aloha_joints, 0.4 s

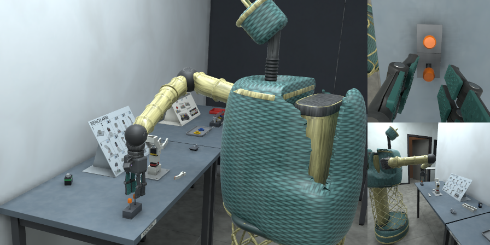R joints 100 9 71 115 91 70 15, 510 176 90, 0 1 -100, 100 -1 0, 38. Torso joints 660. Base. Camera -512 1289 764, 56 -79 -25, -81 -59 3
[1.742, 0.164, 1.237, 2.016, 1.590, 1.219, 0.257, 0.34, 0.660, 0.000, 0.000, 0.000]

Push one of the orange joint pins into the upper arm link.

[1.732, 0.160, 1.223, 2.012, 1.573, 1.208, 0.262, 0.23, 0.661, 0.000, 0.000, 0.000]
